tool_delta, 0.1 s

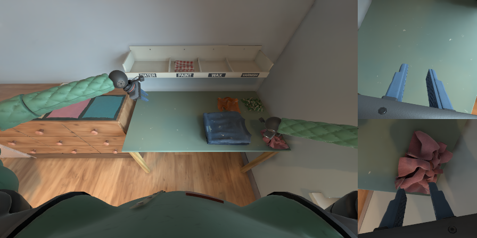R 654 734 427, 53 83 16, 62 -51 59, 37. L -215 529 589, 43 85 31, 17 26 -95, 30. Base. Head 0 52. Camera 1621, 0 79 61, 100 0 0

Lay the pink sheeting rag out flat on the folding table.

R495494500498502519495 L500500500500500500500 B500500500
